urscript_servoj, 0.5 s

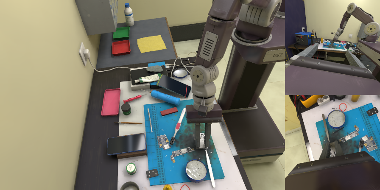R joints 47 48 115 97 17 43, 402 -447 27, 42 -4 -91, -9 -100 0, 20. L joints 26 56 97 63 98 18, 411 102 232, -3 -100 -7, -99 4 -11, 110. Torso joints 620. Camera 745 -611 699, -67 -4 -74, 6 99 -11
servoj([0.8269, 0.8404, 2.0054, 1.6972, 0.2952, 0.7479]) # right
rq_move(210) # right
servoj([0.4557, 0.9785, 1.6960, 1.0991, 1.7190, 0.3055]) # left
rq_move(0) # left
set_torso([0.620])

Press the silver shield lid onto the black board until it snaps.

servoj([0.8257, 0.8587, 2.0012, 1.7435, 0.2973, 0.7023]) # right
rq_move(177) # right
